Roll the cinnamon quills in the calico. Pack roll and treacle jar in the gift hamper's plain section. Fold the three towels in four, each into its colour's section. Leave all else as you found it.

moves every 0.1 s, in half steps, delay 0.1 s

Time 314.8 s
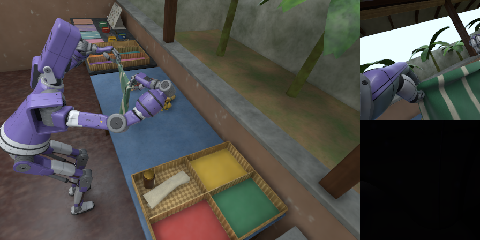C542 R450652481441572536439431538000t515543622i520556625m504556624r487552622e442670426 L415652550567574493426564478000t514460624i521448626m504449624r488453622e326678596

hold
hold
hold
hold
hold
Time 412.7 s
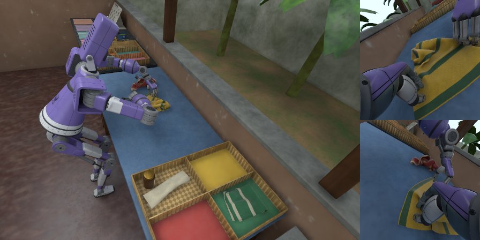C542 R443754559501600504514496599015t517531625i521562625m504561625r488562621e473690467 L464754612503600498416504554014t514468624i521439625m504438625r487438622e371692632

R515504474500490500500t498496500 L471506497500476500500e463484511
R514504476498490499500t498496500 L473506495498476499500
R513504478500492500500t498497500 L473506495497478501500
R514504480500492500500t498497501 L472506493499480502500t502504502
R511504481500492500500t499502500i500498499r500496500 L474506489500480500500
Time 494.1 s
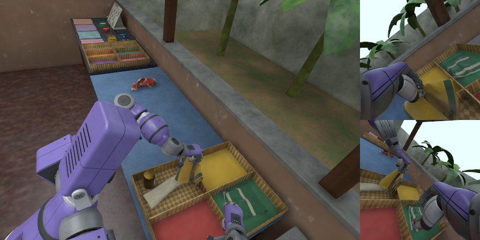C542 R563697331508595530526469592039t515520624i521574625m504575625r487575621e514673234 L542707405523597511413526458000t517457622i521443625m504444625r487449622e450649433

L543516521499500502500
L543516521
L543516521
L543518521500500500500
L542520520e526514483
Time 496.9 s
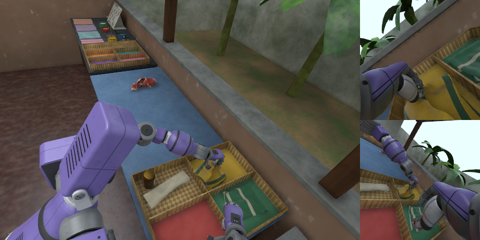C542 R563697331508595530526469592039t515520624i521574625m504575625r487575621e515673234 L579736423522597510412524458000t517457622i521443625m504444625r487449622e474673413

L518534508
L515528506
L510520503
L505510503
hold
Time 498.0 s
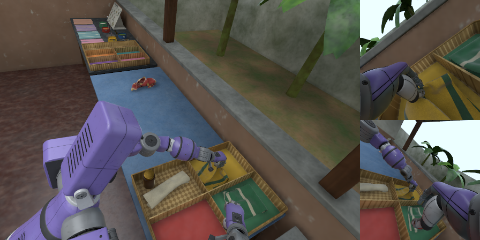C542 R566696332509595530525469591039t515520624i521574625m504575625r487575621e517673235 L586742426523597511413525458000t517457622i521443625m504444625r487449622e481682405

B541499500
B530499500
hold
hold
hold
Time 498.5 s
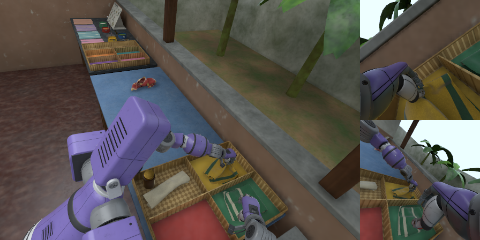C542 R580697340508595530526469592039t515520624i521574625m504575625r487575621e532673242 L600743433522597511413524458000t517457622i521443625m504444625r487449622e496682413

hold
hold
hold
hold
hold
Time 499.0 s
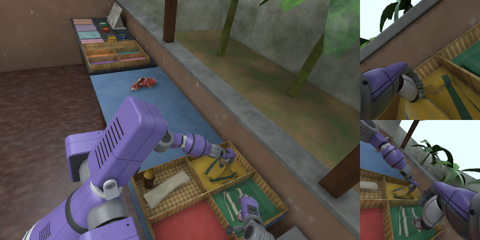C542 R580697339508595530526469592039t515520624i521574625m504575625r487575621e531673242 L600743433522597511413525458000t517457622i521443625m504444625r487449622e495682412

hold
hold
L500504500501500498500
L503508499502500497500
L504516498503500495500
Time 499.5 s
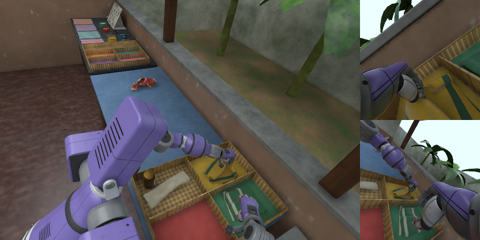C542 R580697339508595530526469592039t515520624i521574625m504575625r487575621e531673242 L600744433523597511413526458000t517457622i521443625m504444625r487449622e495682412

L506520497504500493500
L506524497504500493500
L508522498502500492500
L507518500502500492500
L505512499503500495500
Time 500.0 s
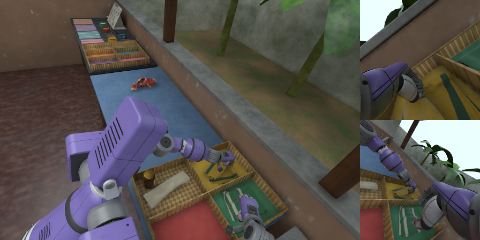C542 R580697339508595530526469592039t515520624i521574625m504575625r487575621e531673242 L602749432529595514415532459000t517457622i521443626m504444625r487449622e496687409

L504506500502500497500t500491497i499509497m500504498r500499500
L504504500502500497500t499501500i500503499m500500499r500494500
L505502503t498509502i500497500m500496500r500490500
L505500503i500498500m500497500r500493500
L505498503501500498500t498513502i500492500m500493500r500492500
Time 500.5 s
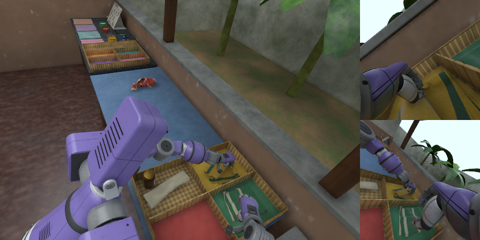C542 R580697339508595530526469592039t515520624i521574625m504575625r487575621e531673242 L603750432531594515415535460004t516461623i521442625m504442625r487442622e497689406

Lt499506501i500497500m500497500r500498500
L503498502t500508500i500493500m500493500r500493500
Lt500501500i500499500m500499500r500498500
L502494501t500504500i500496500m500496500r500495500
L500486500
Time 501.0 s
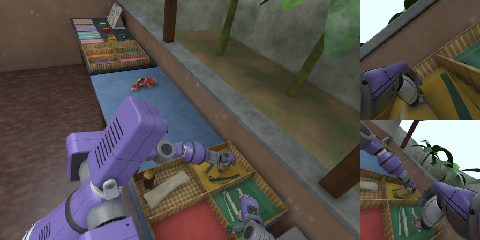C542 R580697339508595530526469592039t515520624i521574625m504575625r487575621e531673242 L604750433532593515416536460021t515471624i521435625m504435625r487435622e498691402

L498478499499500502500
L494472499
L493464496498500503500
L492464498498500503500
L491466495497500505500
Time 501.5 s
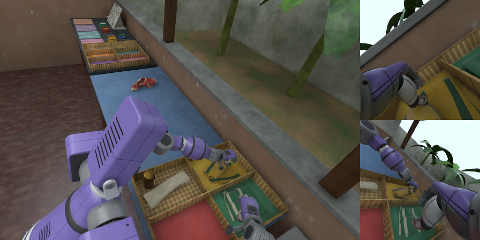C542 R580697339508595530526469592039t515520624i521574625m504575625r487575621e531673242 L603743432531594515415534459026t515474625i521433625m504433625r487432622e496684411

L490470494497500505500
L487474495497504505500
L483480493499508506500t500499500i500501500m500501500r500501500
L476482493499514506500
L468484491499520506500t500498500
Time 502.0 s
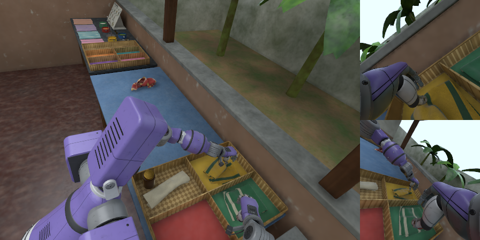C542 R580697339508595530526469592039t515520624i521574625m504575625r487575621e531673242 L598735430526596512411529464025t515473625i521434625m504433625r487433622e492676420

L460486488499526506500i500501500m500501500r500501500
L457486486499532509500t500498500e464466546
L453486486499536509500t500499500i500501500m500501500
L453488486499536509500r500501500
L452492488499536509500i500501500m500501500
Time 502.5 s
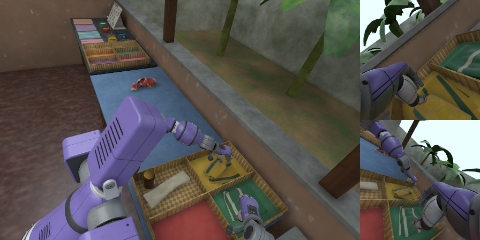C542 R580697339508595530526469592039t515520624i521574625m504575625r487575621e531673242 L587732427522597505403523490021t515471625i521435625m504435625r487434622e482668433

L454492487499538509500t500499500r500501500
L454490487499538506500i500501500m500501500
L455490485499538506500r500501500
L455492485499536509500i500501500m500501500
L455492485499538509500t500499500r500501500
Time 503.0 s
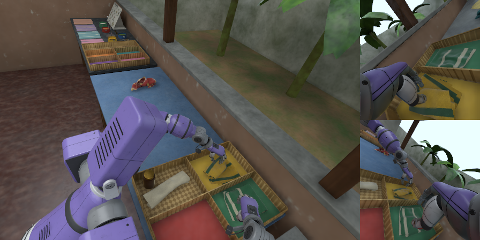C542 R580697339508595530526469592039t515520624i521574625m504575625r487575621e531673242 L576729423517598499404517520020t515470625i521436625m504436625r487435622e474668439

L455492485500538507500i500501500m500501500
L459494487499536506500r500501500e481510512
L463494488499532506500t500499500i500501500m500501500
L469496489500528504500r500502500
L476498493500520504500t500494498i500503499r500501500
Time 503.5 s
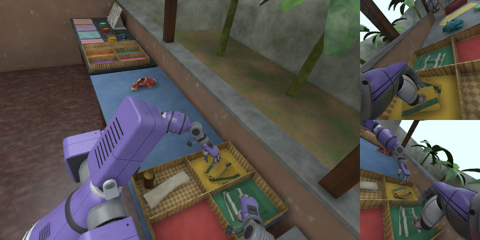C542 R580697339508595530526469592039t515520624i521574625m504575625r487575621e531673242 L565727420511599495414512549017t515469625i521437625m504437625r487437622e468671444

L484500495498512503500t500499500i500501500m500501500
L494500499499506502500
hold
L500500500
hold
B501500500
B510501499
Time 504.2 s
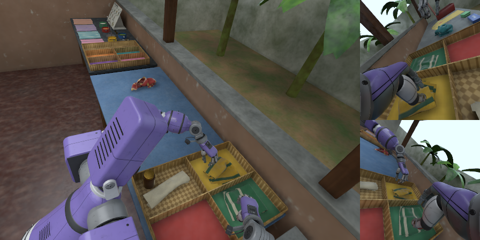C542 R580697339508595530526469592039t515520624i521574625m504575625r487575621e531673242 L562727419509599494418511556015t515468625i521438625m504438625r487437622e467672444

B524504497
B537506496
B541506496
B533504497
B517502498
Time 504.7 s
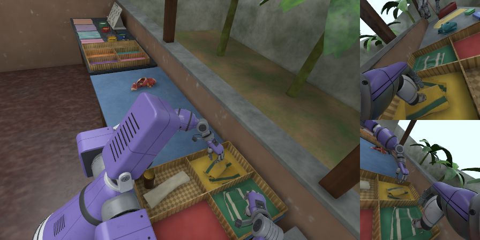C542 R591697346509595530526469591039t515520624i521574625m504575625r487575621e541673249 L574727426509599494418511557015t515468625i521438625m504438625r487437622e479672451

hold
hold
hold
hold
hold
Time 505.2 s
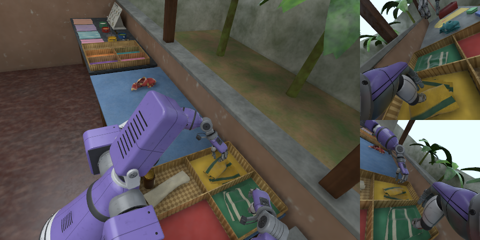C542 R594697347509595530527469591039t515520624i521574625m504575625r487575621e545673251 L577727427509599494419511557015t515468625i521438625m504438625r487437622e483672454

hold
hold
Lt500502500i500497500
Lt500515502i500483501m499490501r500496500
Lt500539500i500456496m499467500r499482501
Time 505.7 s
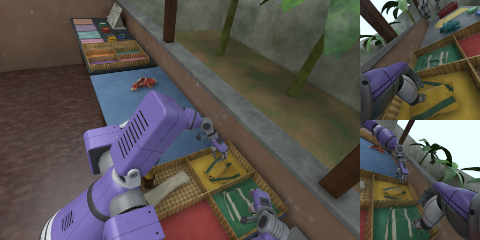C542 R594697347509595530527469591039t515520624i521574625m504575625r487575621e545673251 L577727427509599494419511557015t515468625i521438625m504438625r487437622e483672454

Lt500556489i500443486m499449492r500460498
Lt499551482i500452482m500448485r500445488
Lt499532483m501466486r501451482
Lt499515488i500488492
Lt501506494m500491494
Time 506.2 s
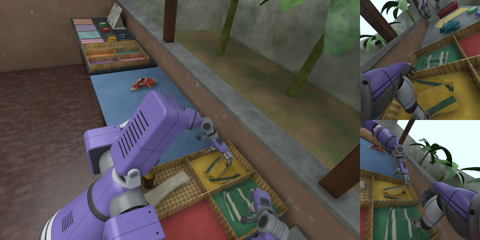C542 R594697347509595530527469591039t515520624i521574625m504575625r487575621e545673251 L578727427509599494419511557096t514530612i521375610m504379614r487382613e483672454

Lr500496497
L500502500t501496504i500505504m500501502r500503503
L501506498t500497502i500504502m500503502
L500510496502502501500t500499501i500503502m500501501r500501501
L502516492501504503500t500497503i500505504m500505504r500504504
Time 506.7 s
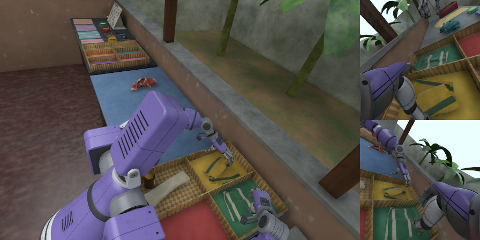C542 R594697347509595530527469591039t515520624i521574625m504575625r487575621e545673251 L578728427509599494419511557096t515533609i521374610m504373611r487373608e483672454

L502522489502506504500t500491507i500509508m500510508r500509507
L503528488502506504500t500489508i500511508m500511508r500511508
L504530486503506502500t500490506i500513508m500512508r500513509
L503532483502508504500t500494504i500506504m500505503r500505503
L504532486504508505500i500508505m500508505r500507504
